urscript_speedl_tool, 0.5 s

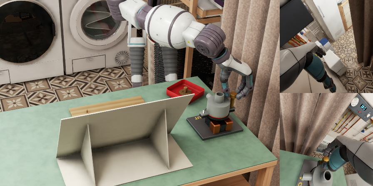R 362 894 1429, 0 100 0, 100 0 7, 19, tips 20 37 154, 34 78 155, 9 76 155. L 946 838 1779, 0 100 0, -11 0 99, 119, tips 21 13 152, 30 -130 154, 6 -130 154. Camera 1035, 1 53 85, 100 -2 0

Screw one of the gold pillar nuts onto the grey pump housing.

speedl(in_tool([0.001, 0.001, 0.001, 0.00, -0.01, 1.26]), a=5) # right
rq_move(253) # right
set_thumb([0.004, 0.031, -0.012]) # right
set_index([-0.004, -0.021, -0.006]) # right
set_middle([-0.002, -0.019, -0.007]) # right
speedl(in_tool([0.000, 0.001, 0.000, 0.00, 0.00, 0.00]), a=5) # left
rq_move(0) # left
set_thumb([0.000, 0.000, 0.000]) # left
set_index([0.000, 0.000, 0.000]) # left
set_middle([0.000, 0.000, 0.000]) # left
